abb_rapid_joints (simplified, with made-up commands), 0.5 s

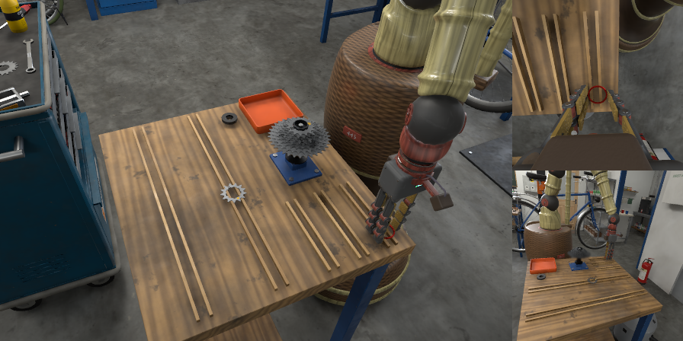R joints -31 15 41 97 0 27 143, 458 254 27, 0 0 -100, -93 37 0, 41. Torso joints 255. Base. Camera 1000 391 668, -51 -48 -71, -71 71 3
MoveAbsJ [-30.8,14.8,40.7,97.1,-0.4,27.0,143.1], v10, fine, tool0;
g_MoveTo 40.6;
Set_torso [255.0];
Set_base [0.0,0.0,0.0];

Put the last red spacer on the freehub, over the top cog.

MoveAbsJ [-30.3,12.5,39.8,98.4,0.5,28.8,141.9], v40, fine, tool0;
g_MoveTo 34.0;
Set_base [0.2,0.0,0.0];
